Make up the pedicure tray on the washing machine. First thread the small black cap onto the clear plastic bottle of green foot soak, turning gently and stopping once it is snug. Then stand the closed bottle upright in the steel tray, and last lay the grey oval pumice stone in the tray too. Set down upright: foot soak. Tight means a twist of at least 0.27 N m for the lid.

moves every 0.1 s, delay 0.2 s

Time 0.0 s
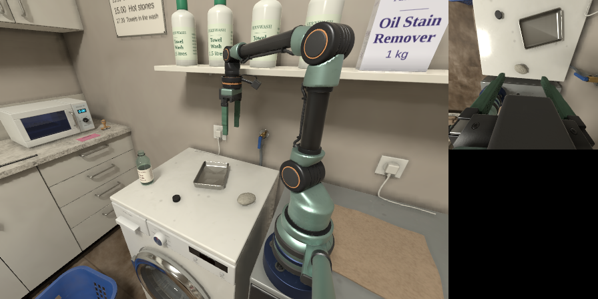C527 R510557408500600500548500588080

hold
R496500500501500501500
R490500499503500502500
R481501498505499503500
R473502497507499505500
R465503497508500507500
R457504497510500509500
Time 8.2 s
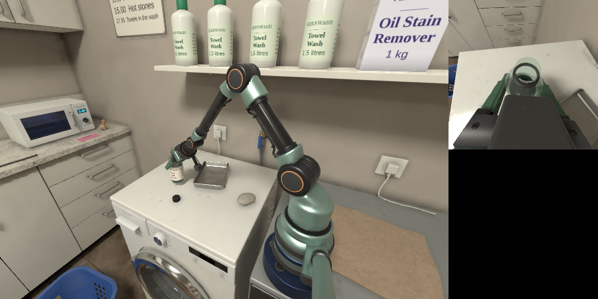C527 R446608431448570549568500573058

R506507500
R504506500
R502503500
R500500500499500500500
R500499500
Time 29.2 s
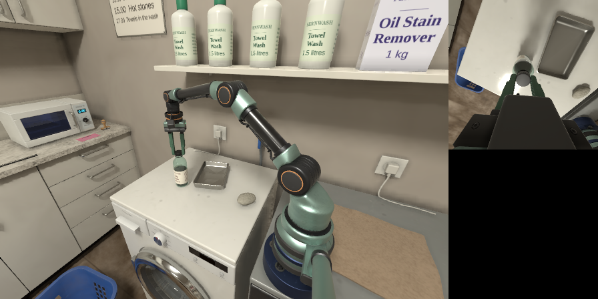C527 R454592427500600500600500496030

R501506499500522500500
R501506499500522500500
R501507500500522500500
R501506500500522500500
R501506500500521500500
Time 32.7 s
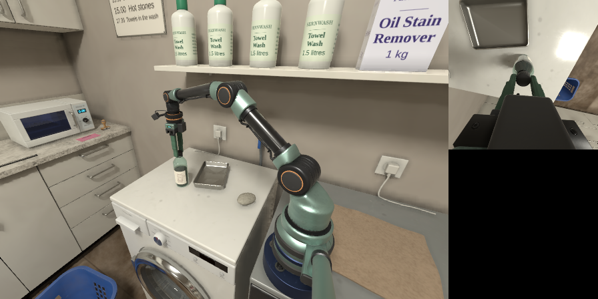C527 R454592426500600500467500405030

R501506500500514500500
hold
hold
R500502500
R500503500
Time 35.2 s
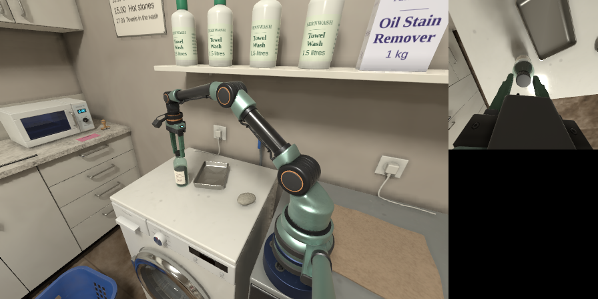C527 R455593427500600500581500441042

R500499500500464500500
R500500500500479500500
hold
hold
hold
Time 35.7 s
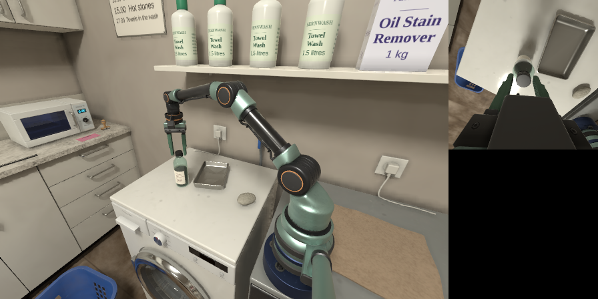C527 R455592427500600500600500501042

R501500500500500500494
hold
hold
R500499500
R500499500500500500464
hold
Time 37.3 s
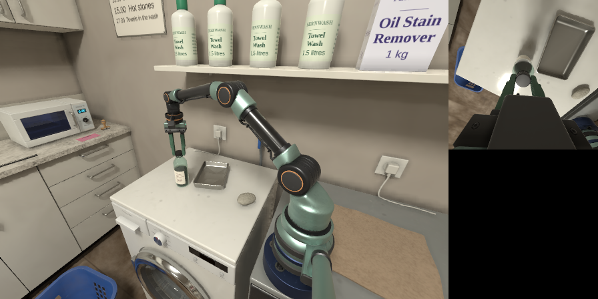C527 R455592427500600500600500501031

R501515500
R501515499
hold
hold
R501516499
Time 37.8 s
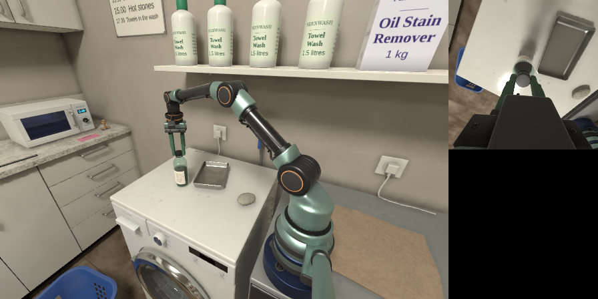C527 R455592427499600500600501501031

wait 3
R501516499499502499500
R501516499499505499500
R501516499499507499500
R502516499499507499500
R502516499499507499500
R502516499499507499500
R502516499499507499500
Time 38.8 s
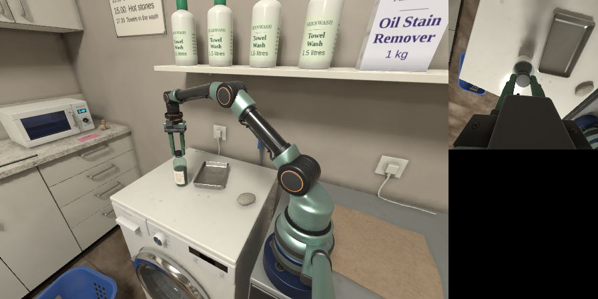C527 R454592427500600500600500493031

R503516499499508499500
R503517498499508499500
R503517498499508499500
R503517498499508499500
R503516498499507499500
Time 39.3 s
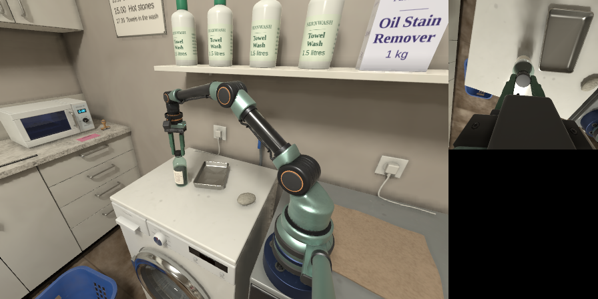C527 R454592427499600501598501481031

R504517498498506498500
R504517498498505498500
R504517498499504498500
R503517497499504499500
hold
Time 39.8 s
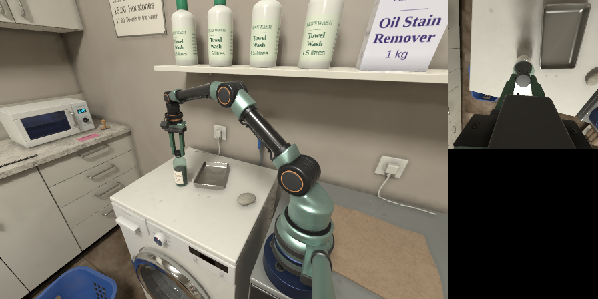C527 R454592427499600501596501471031

R503517497498503498500
R504517497498503498500
R504517497498503498500
R503517497498503498500
R503517497498503498500
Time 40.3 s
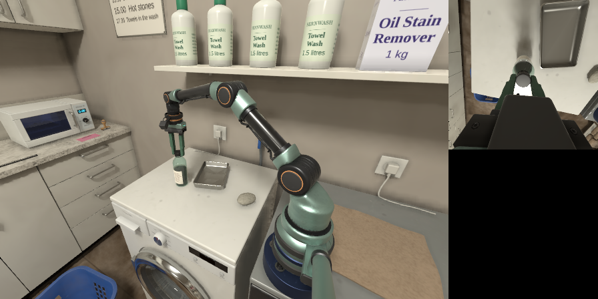C527 R454593427499600501594502467031

R503517497499504499500
R504517497499504499500
R503517497498503498500
R503517497498503498500
R503517497498503498500
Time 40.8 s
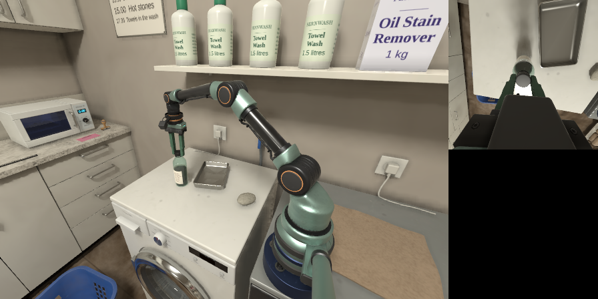C527 R454593427498600501593502463031

R503517497499503499500
R503517497499503499500
R503517497498504498500
R503516497498505498500
R503517497499506499500
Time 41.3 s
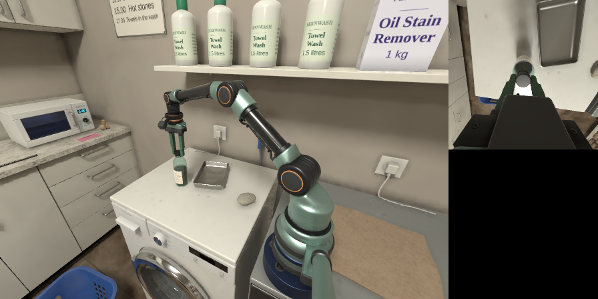C527 R454593427498600501591502460031

R503517497499507499500
R503517497498507498500
R503517497498508498500
R503517497498508499500
R503517497499508499500
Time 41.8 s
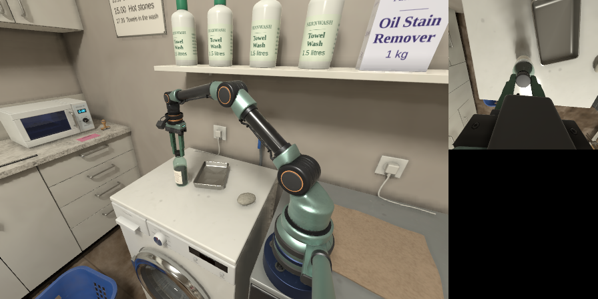C527 R454593427499600501587502451031

R503517497499508499500
R503516497498508498500
R502517497498508498500
R502517497499506499500
R502517497499503499500
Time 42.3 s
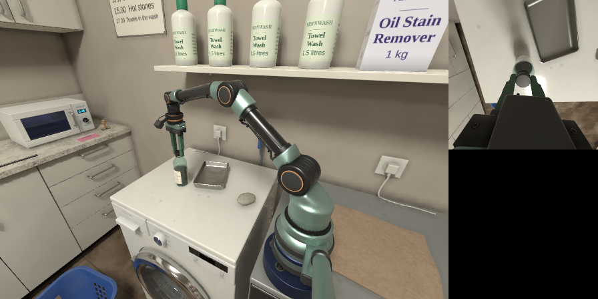C527 R454593427499600501580502440031

hold
hold
hold
R503518498
R503519497
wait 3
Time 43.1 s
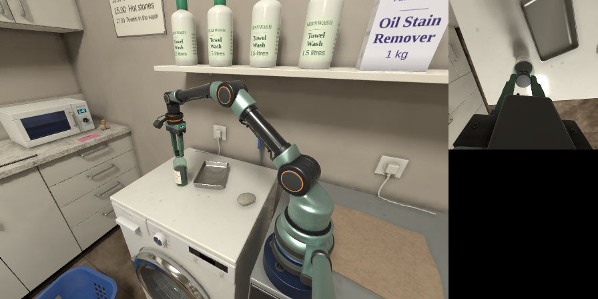C527 R454593427499600501577502437031

hold
R503520497498504498500
R503521498498507498500
R502520498499509499500
R502518498499509499500
R502518498499509499500
R502518498499509499500
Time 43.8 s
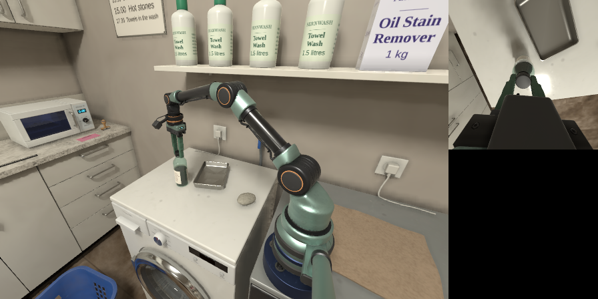C527 R454594427499600501571501430031

R503517498499509499500
R503517497499509499500
R503517497498507499500
R503517497498505498500
R503517497498504498500
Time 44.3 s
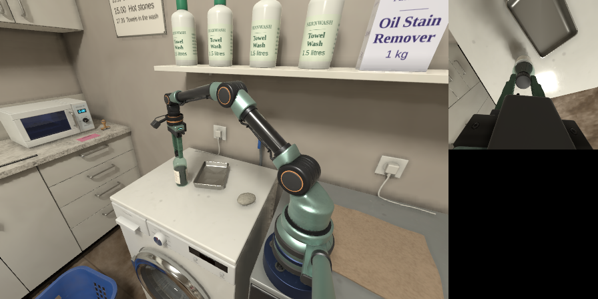C527 R454594427498600501561502420031

R503517497499504499500
R503517498499504499500
hold
R502517497498503498500
hold
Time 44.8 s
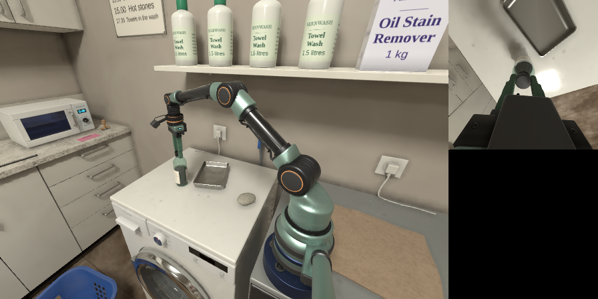C527 R454594427499600501556502417031

R503517497499501499500
hold
hold
R502516498
R502512498
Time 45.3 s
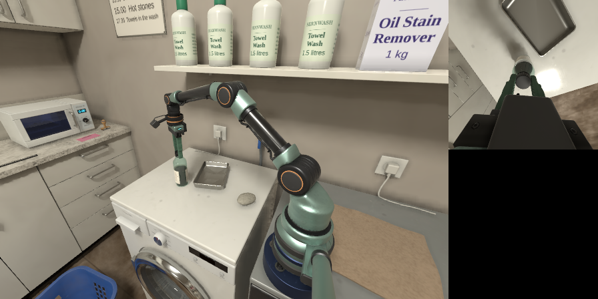C527 R454594427499600501555502416031

R502508498
R502505498
R501503499
hold
R501502499
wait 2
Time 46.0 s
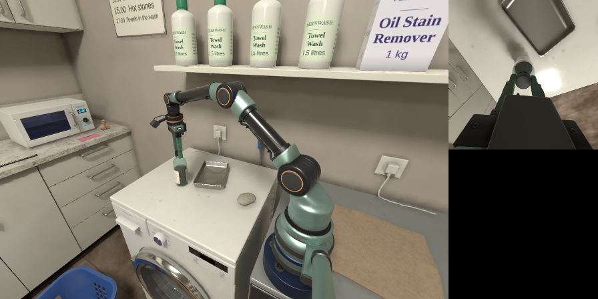C527 R454594427499600501555501416031

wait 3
R500500500500500500514
R500500500500500500509
hold
hold
R500498500499496499500
R501495499499489499500
R501492499500483499500
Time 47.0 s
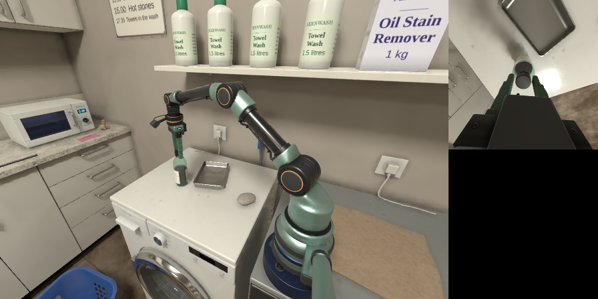C527 R454594427499600501555501417040

R500488499500481500500
R500487500500481500500
R500489500500481500500
R500493500500475500500
R500497500500463500500
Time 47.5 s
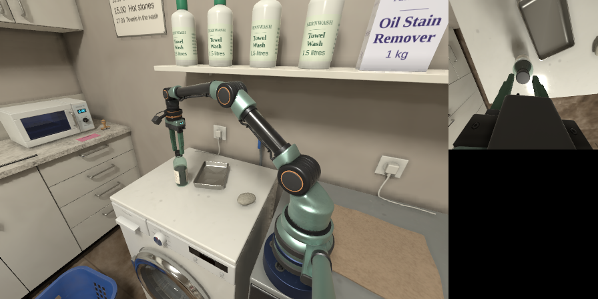C527 R454589427500600500578500438040

R500499500500453500500
R500500501500448500500
R500500501500445500482
R500500500500444500500
R500500499500447500500
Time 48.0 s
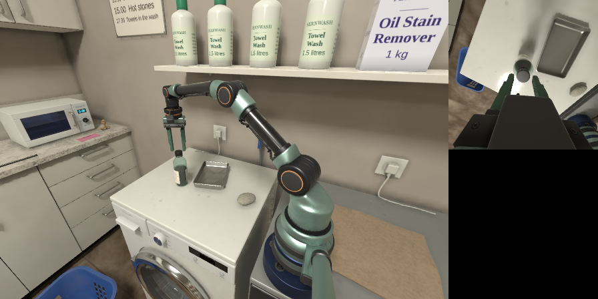C527 R454588428500600500599500511040

R500500500500451500500
R500500500500464500500
R500500500500483500500
hold
hold
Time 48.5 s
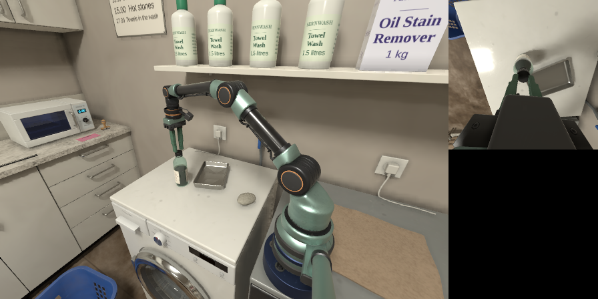C527 R454588428500600500560500580022

R500502500500500500500
R500504501
R500504501
R500502500
hold
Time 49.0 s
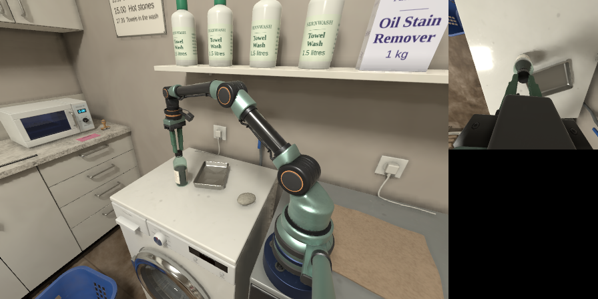C527 R454589428500600500559500581022

hold
R500503500
R500506500499500499500
R501509499
R501511498
R502513498499500499500
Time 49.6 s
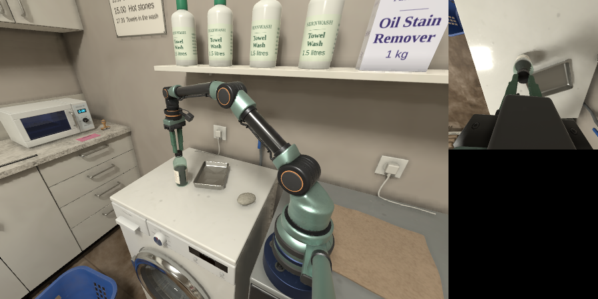C527 R454589428500600500559500581022

R502515498
hold
R502516498
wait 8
R502518498498500498500
hold
R502519497
R502520497
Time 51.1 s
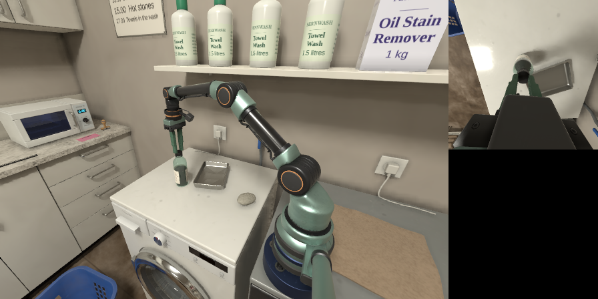C527 R454589428500600500559500581022

hold
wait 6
R503520497498503498500
R503520497498507498500
R502521497498511498500
R502521498499513498500
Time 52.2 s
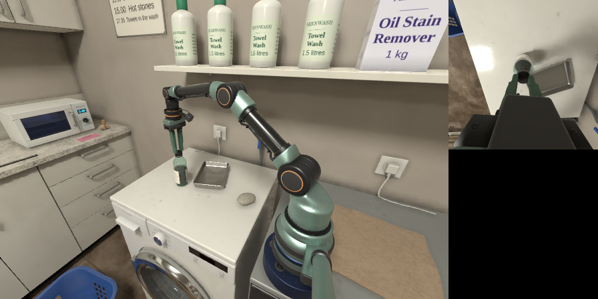C527 R454589428500600500561500579022

R503521498499510498500
R503521498498507498500
R503521498498506498500
R503521498498506498500
R503521498498506498500
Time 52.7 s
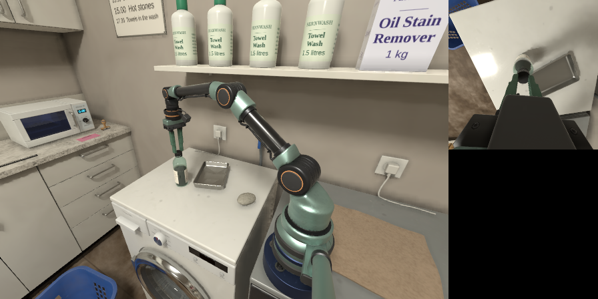C527 R454589428500600499573500569022

R504521497498506498500
R504521497499506498500
R504521497498506498500
R504521497498505498500
R504521497498505498500
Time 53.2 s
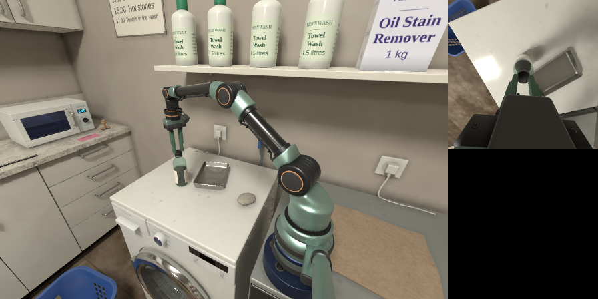C527 R454589428500600500579500562022

R504521497498506498500
R504521497498506498500
hold
R500500500500500500500
hold
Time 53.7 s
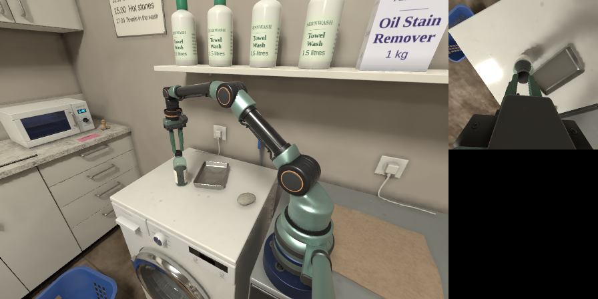C527 R454589428500600500583500556022

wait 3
R500501500
R500503500
R501506499
R501509499499500499500
R501511499
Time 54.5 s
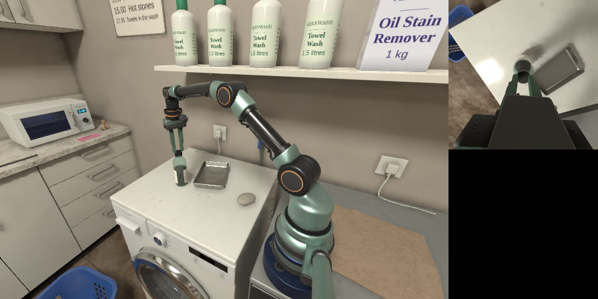C527 R454589428500600500583500556022

R502513498
R502514498
R502515498
R502515498498500498500
hold
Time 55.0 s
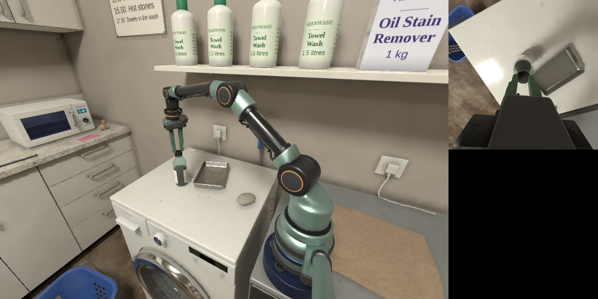C527 R454589428499600500583500556022

hold
R502516498
hold
hold
hold
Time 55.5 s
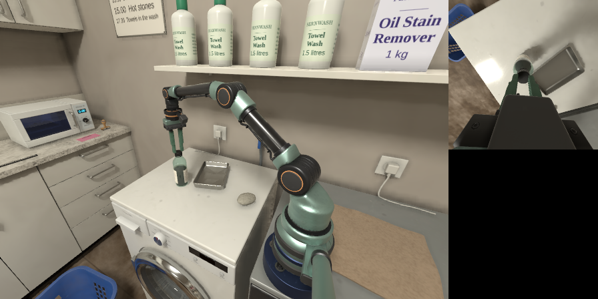C527 R454589428500600500583500556022

hold
hold
R503518498
R503519497
hold
R503520497
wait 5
R503520497498504498500
R503520497498523498500
R503520497498542498500
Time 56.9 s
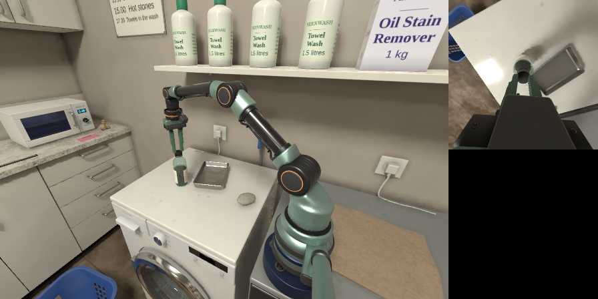C527 R454589428500600500583500556022

R503520498498540498500
R503520498498528498500
R503520497498516498500
R503520497498508498500
R503520497498504498500
